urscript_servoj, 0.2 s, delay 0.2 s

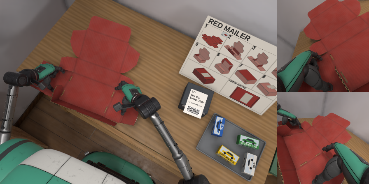R joints 44 18 -51 108 45 -71 32, 430 102 80, -24 32 -92, 80 60 0, 96, tips 15 -12 123, 24 102 126, 6 107 125, -10 40 66, -22 39 59. L joints -10 28 33 115 51 -75 -8, 404 425 16, 1 -17 -99, -100 -4 0, 58, tips 16 4 124, 15 -96 125, 6 -44 74, -10 -40 66, -21 -39 60. Torso joints 226. Base. Camera 200 -77 960, 31 13 -94, 43 -90 2
servoj([0.7714, 0.3221, -0.8938, 1.8834, 0.7851, -1.2339, 0.5616]) # right
rq_move(0) # right
set_thumb([0.015, -0.012, 0.123]) # right
set_index([0.024, 0.102, 0.126]) # right
set_middle([0.006, 0.107, 0.125]) # right
set_ring([-0.010, 0.040, 0.066]) # right
set_little([-0.022, 0.039, 0.059]) # right
servoj([-0.1737, 0.4908, 0.5768, 2.0042, 0.8908, -1.3061, -0.1442]) # left
rq_move(100) # left
set_thumb([0.016, 0.004, 0.124]) # left
set_index([0.015, -0.096, 0.125]) # left
set_middle([0.006, -0.044, 0.074]) # left
set_ring([-0.010, -0.040, 0.066]) # left
set_little([-0.021, -0.039, 0.060]) # left
set_torso([0.226])
set_base([0.000, 0.000, 0.0000])

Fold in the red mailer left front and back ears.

servoj([0.6758, 0.3806, -0.8122, 1.9575, 0.7111, -1.2213, 0.8162]) # right
set_thumb([0.015, -0.013, 0.123]) # right
set_index([0.024, 0.105, 0.124]) # right
set_ring([-0.010, 0.040, 0.065]) # right
set_little([-0.021, 0.039, 0.059]) # right
servoj([-0.1792, 0.4729, 0.5682, 1.9789, 0.8910, -1.2737, -0.1710]) # left
rq_move(139) # left
set_thumb([0.013, -0.008, 0.125]) # left
set_little([-0.022, -0.039, 0.059]) # left
set_base([0.000, 0.000, -0.0002])
